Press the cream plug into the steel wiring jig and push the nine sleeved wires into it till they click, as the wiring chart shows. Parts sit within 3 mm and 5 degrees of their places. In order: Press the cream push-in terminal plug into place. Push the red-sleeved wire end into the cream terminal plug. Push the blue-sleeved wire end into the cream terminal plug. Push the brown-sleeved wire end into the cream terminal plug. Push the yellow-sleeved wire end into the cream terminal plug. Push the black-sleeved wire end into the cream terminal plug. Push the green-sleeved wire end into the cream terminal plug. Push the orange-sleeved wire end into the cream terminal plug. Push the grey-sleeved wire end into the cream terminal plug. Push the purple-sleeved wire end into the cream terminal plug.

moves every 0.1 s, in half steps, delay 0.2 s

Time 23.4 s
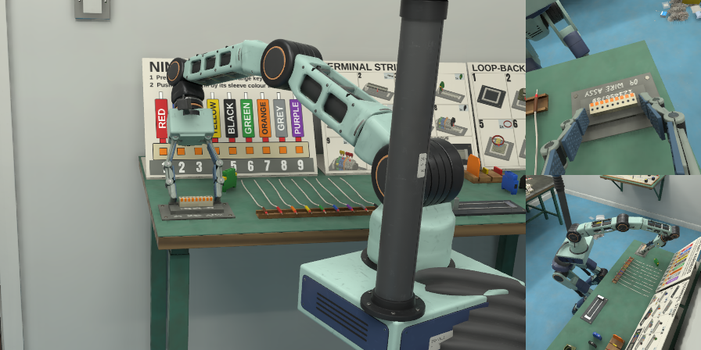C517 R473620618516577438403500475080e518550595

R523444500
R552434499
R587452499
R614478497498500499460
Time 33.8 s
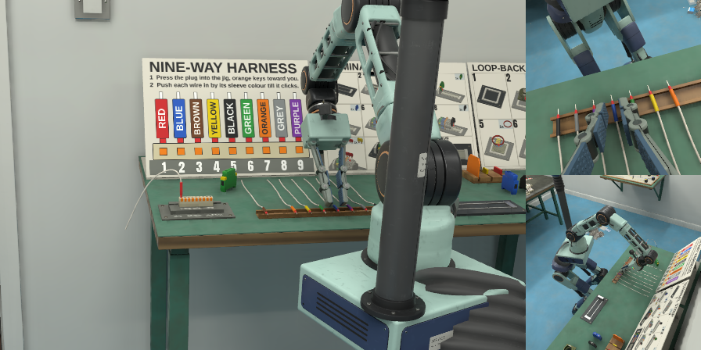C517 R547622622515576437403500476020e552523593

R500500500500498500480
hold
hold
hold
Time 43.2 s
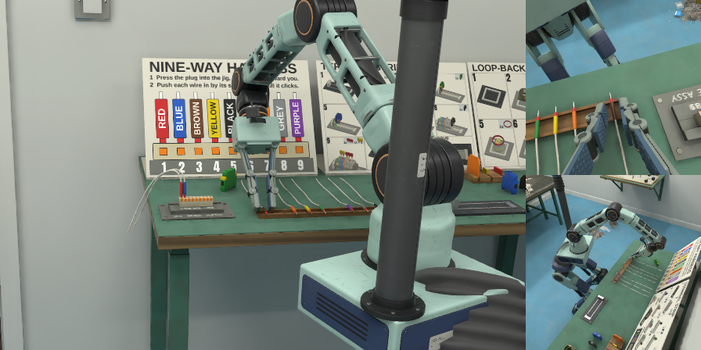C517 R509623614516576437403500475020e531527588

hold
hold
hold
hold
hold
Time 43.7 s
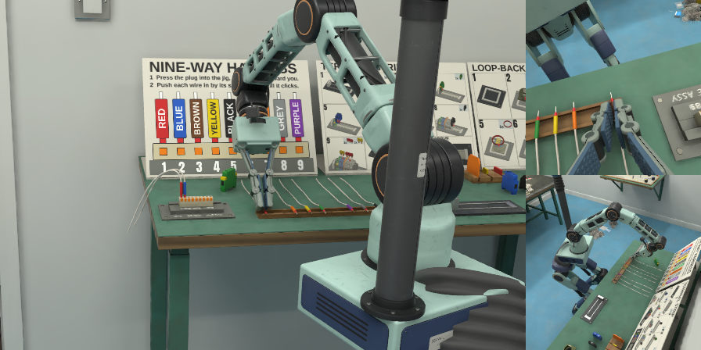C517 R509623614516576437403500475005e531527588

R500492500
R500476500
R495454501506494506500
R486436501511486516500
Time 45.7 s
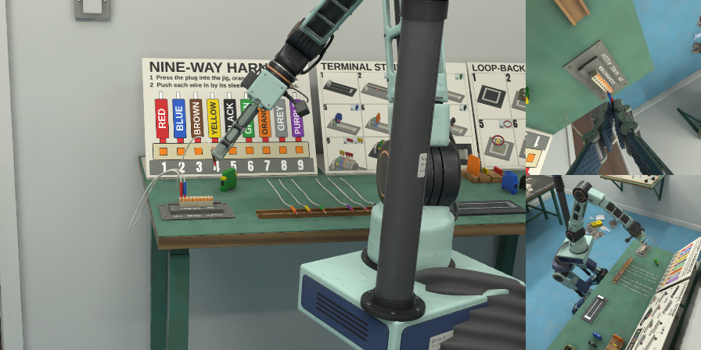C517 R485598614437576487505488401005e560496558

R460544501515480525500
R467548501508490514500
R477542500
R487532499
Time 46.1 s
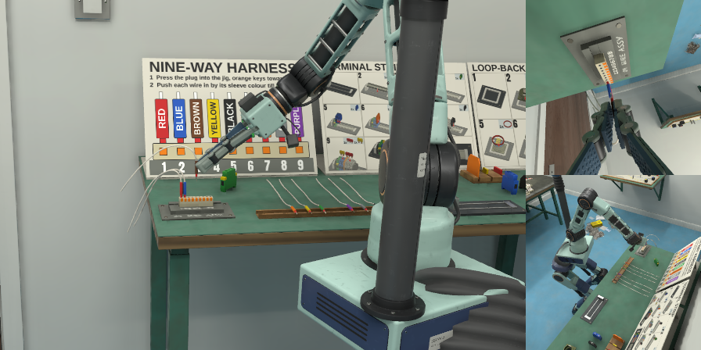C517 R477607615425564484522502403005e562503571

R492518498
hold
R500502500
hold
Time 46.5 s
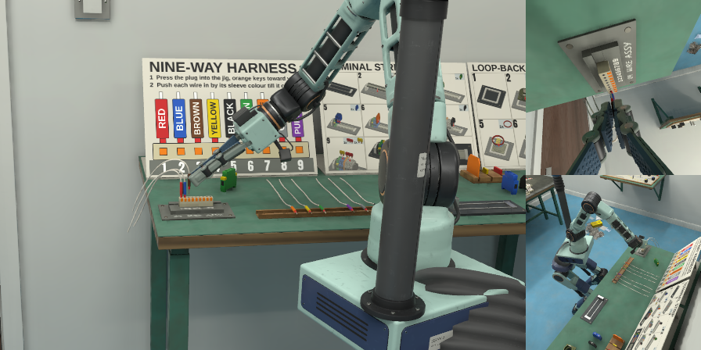C517 R474612615425564484522502403005e561505575

R500500500
hold
hold
hold
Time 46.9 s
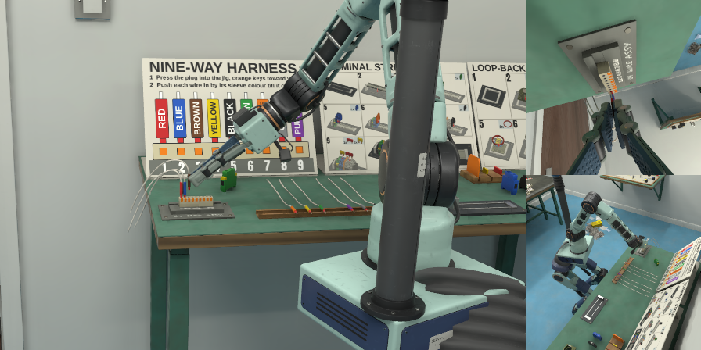C517 R475612615425564484522502403005e561505575

R498504499
R497508501
R497514501
R500518500
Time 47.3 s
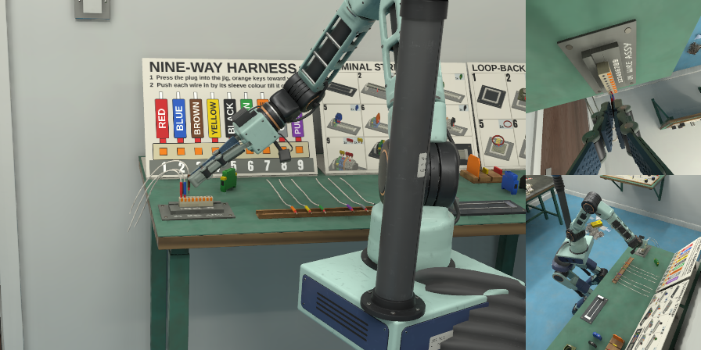C517 R474613615425564484522502403005e561506575

R500520500
R500522500
R500520500
hold
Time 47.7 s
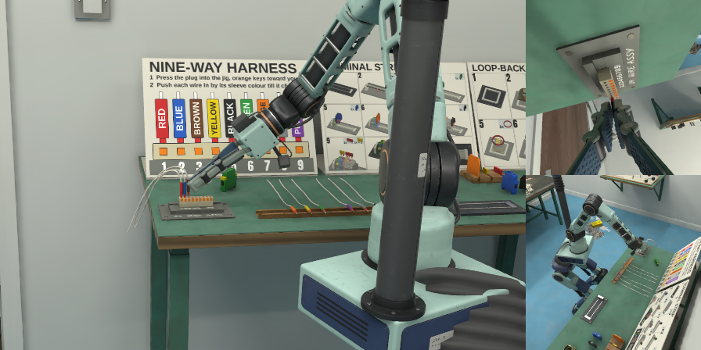C517 R474616615424563484522502403005e561507578

hold
hold
hold
hold
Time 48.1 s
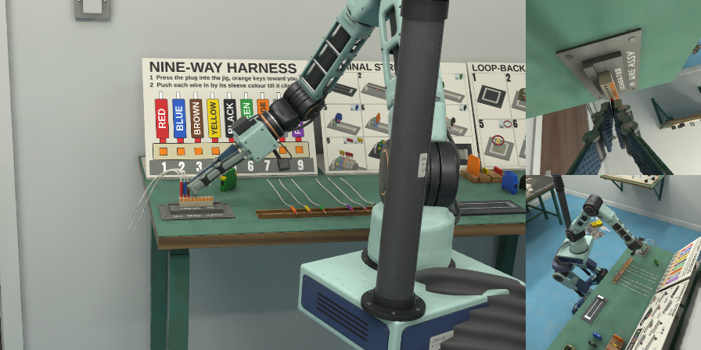C517 R474616615424563484522502403005e562508578

R499502502500500500500
hold
hold
hold
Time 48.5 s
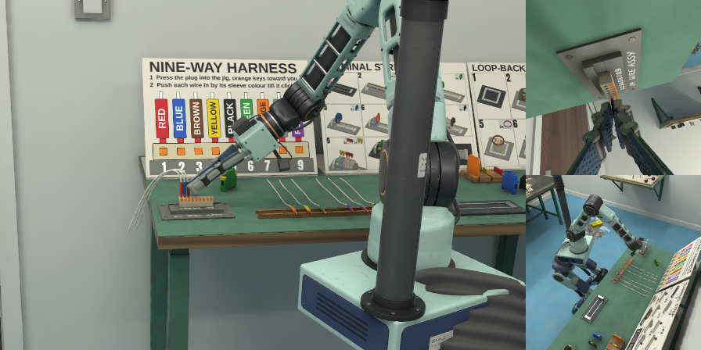C517 R474616615424563484523502403005e562508578

R500500500500500500500
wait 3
R500500500500500500514
R500500500500500500509
hold
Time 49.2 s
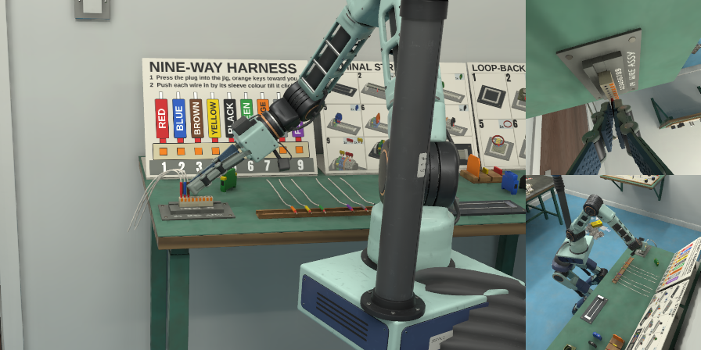C517 R474616615424563484523502403007e562508578

hold
R502500501
R513496501500502496500
R530490504500504493500
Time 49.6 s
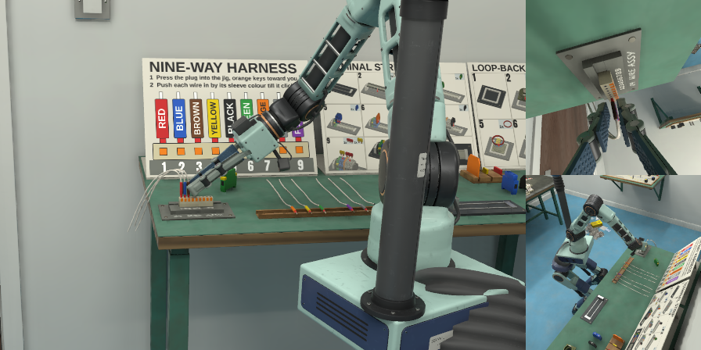C517 R474616615424563484523502403015e562508578

R549484504491514480500
R562480505478528466500
R562478502473536456500
R558484500471540452505
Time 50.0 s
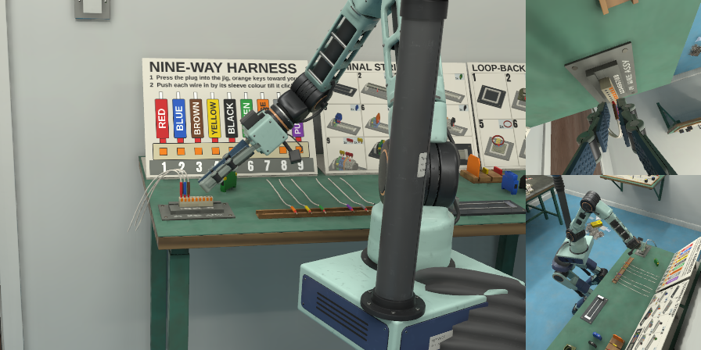C517 R484613616432572487511492401015e561502569

R560488501468542448500
R562490502468540448500
R561494504468540448500
R559496503468542448500
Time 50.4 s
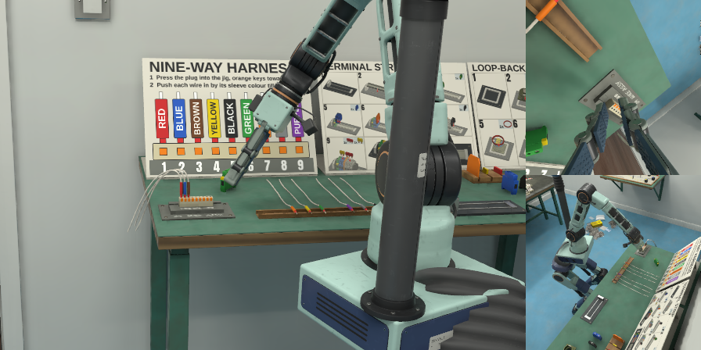C517 R499609616461591484470471409020e556498560

R559500503468542448500
R561502507468540448500
R559506507470540449500
R557506506470540449500
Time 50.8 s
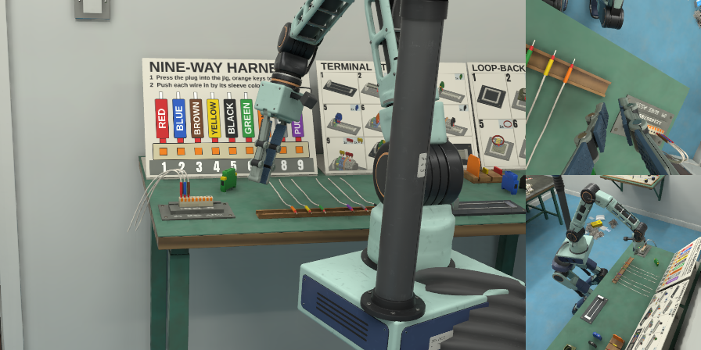C517 R510609616485595472438469428020e550501565

R552510506468540448500
R551516508468540448500
R550526507471540452500
R550534507473536456500
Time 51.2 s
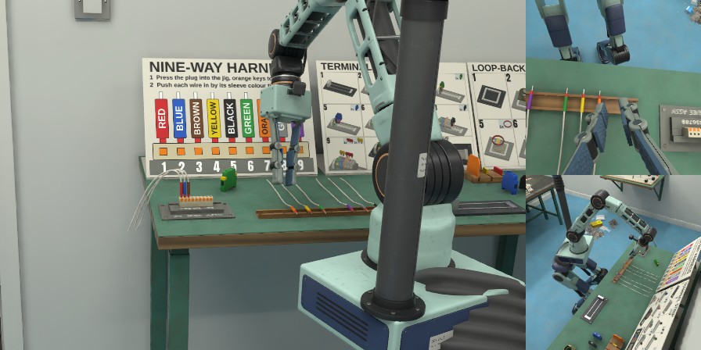C517 R522610617508587451411484457020e542511577

R542542504483524471500
R529546501491510488500
R519538500
R506530501
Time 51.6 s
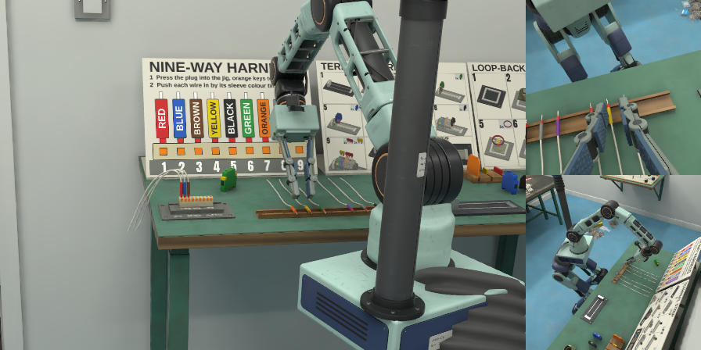C517 R530619618516576437403500476020e538522588

R500516500
hold
hold
R500500500
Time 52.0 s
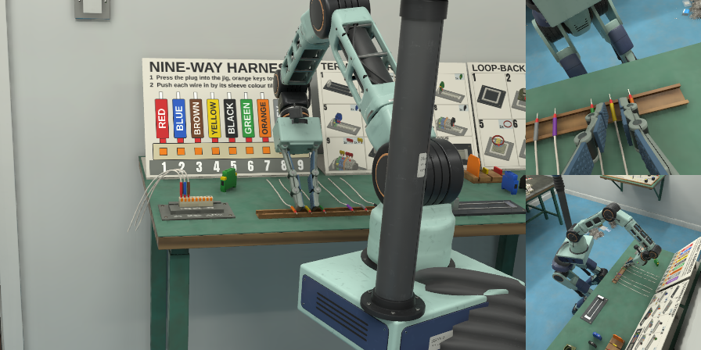C517 R531623618516576437403500476020e538524589

R500500500500500500480
hold
hold
hold
hold
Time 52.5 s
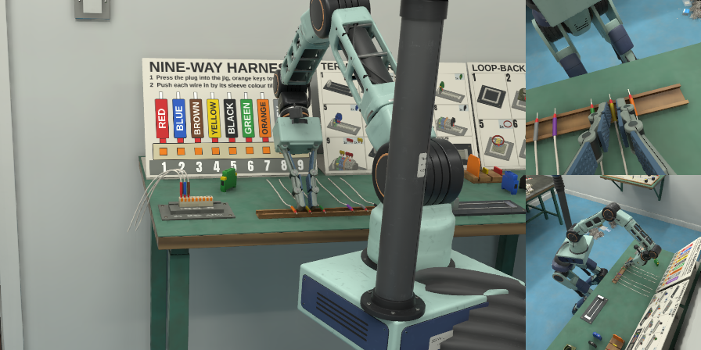C517 R531623618516576437403500476005e538524589

hold
R500498500
R500486500
R497468501502498501500
R487446499507490511500
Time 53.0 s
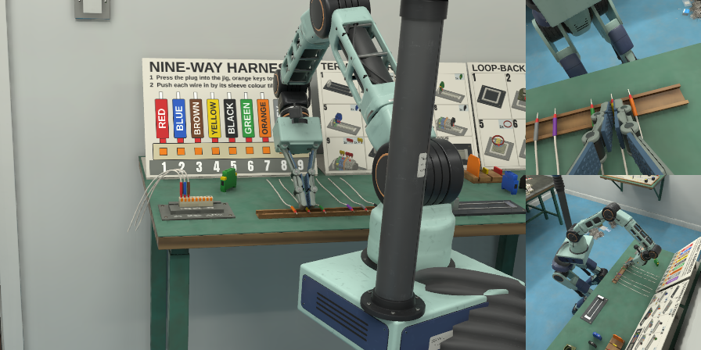C517 R531622618516576437403500476005e538523589

R473432498514480523500
R464432497522472534500
R458440496525464543500
R454450495528462547500
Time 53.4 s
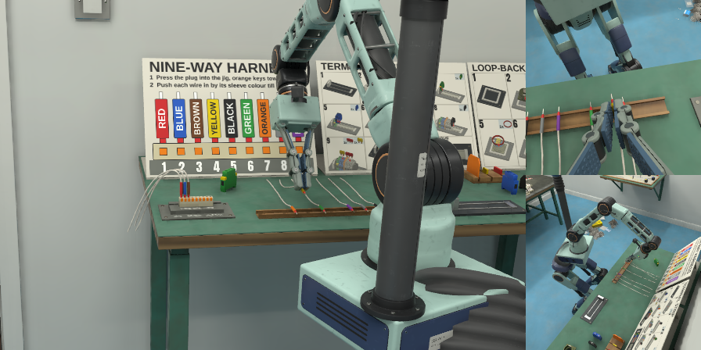C517 R526609618511584447408489462005e542512579

R449458495529462548500
R448468494528462550500
R445472495528460550500
R445478495529460548500
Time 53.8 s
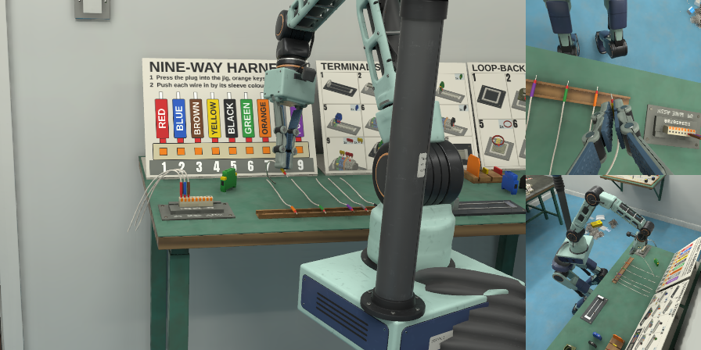C517 R516600617491594468431471433005e550500564

R442482495529460548500
R444490496529462548500
R444498496529462548500
R445504495528462550500
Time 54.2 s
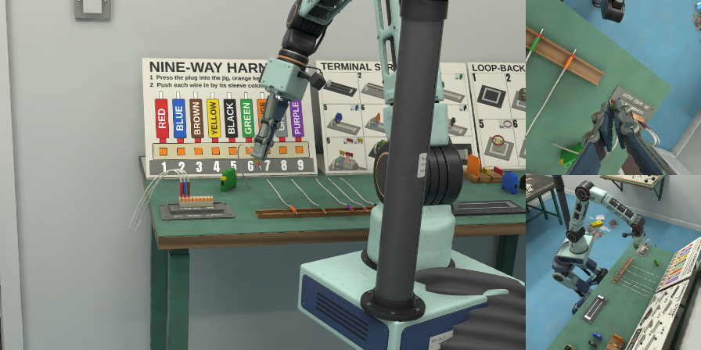C517 R502596616462591484471471409005e556495555

R447510496527462549500
R447518498529460548500
R449524500529462548500
R448532501525468541500
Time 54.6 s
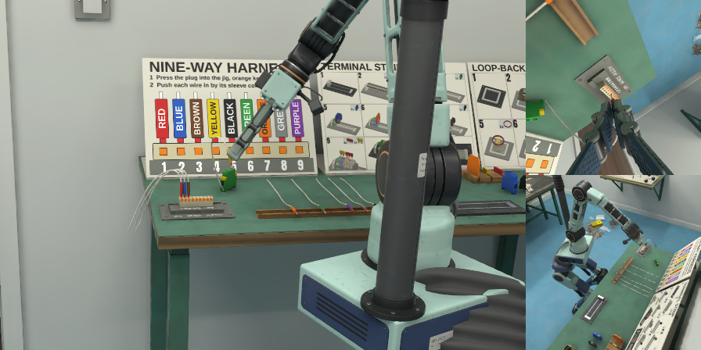C517 R490599616436576487507489401005e560496557

R445542502517476529500
R451546501509488517500
R463544496503496507500
R477534495
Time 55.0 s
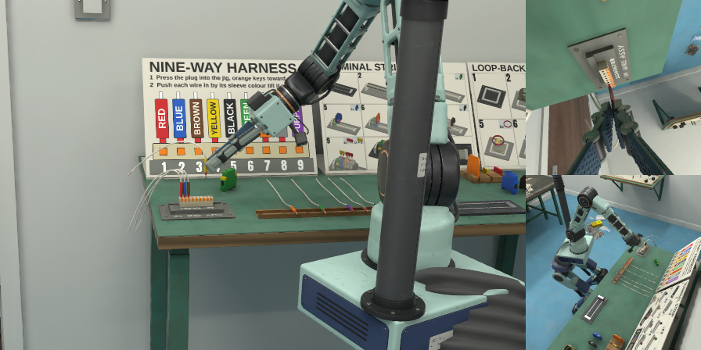C517 R480607616425565484522502402005e560502569

R486526496
R494514499
hold
hold
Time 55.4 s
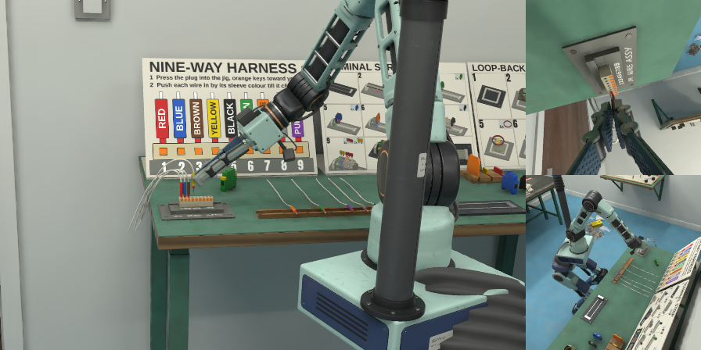C517 R476612615425564484522502403005e559505573

hold
hold
hold
hold
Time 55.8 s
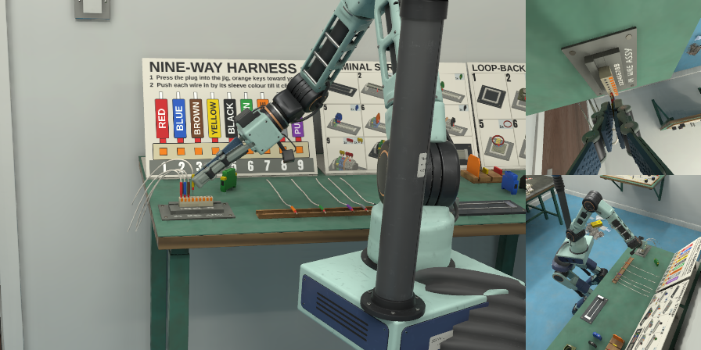C517 R476612615425564484522502403005e559505573

R500504500
R498508499
R497514501
R497518501
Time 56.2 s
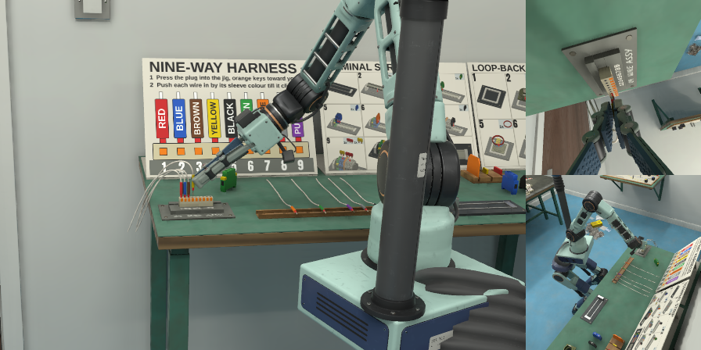C517 R476614615425564484522502403005e558505574

R499520502e492508509
R499522502
hold
R499510502
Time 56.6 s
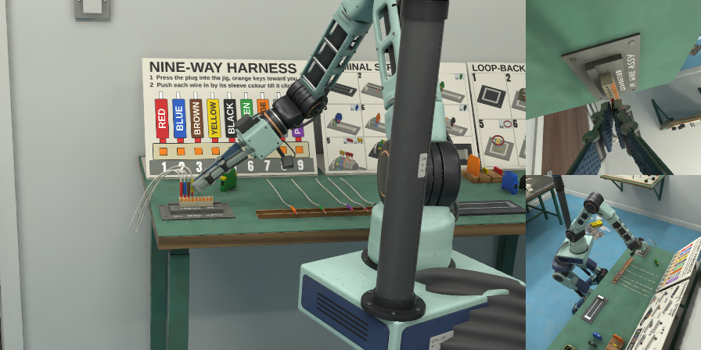C517 R476616615425564484522502403005e558507576

R499510502
hold
hold
hold
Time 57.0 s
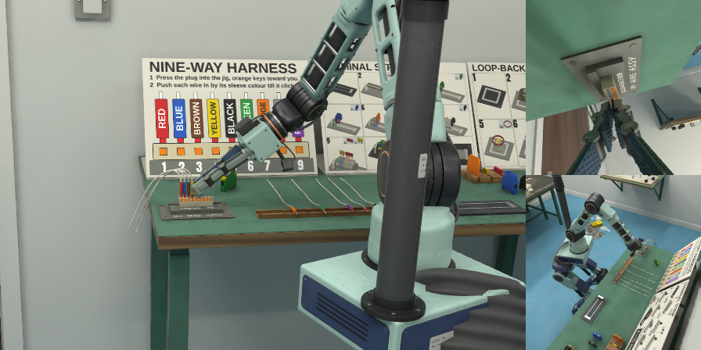C517 R476616615424563484522502403005e558507577

hold
R499502502500500500500
hold
hold
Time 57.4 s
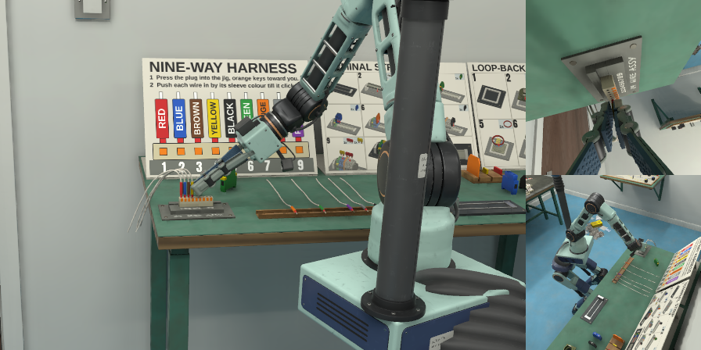C517 R476617615424563484523502403005e558507577

hold
R500500500500500500500
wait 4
R500500500500500500514
R500500500500500500509
hold
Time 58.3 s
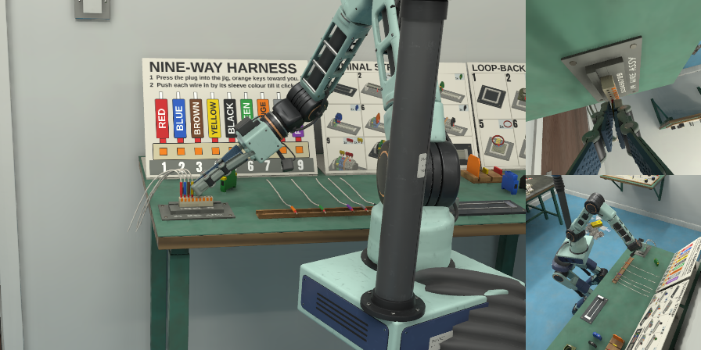C517 R476617615424563484523502403005e558507577

hold
R506498501501500498500
R520494502502502497500
R539488505498506492500
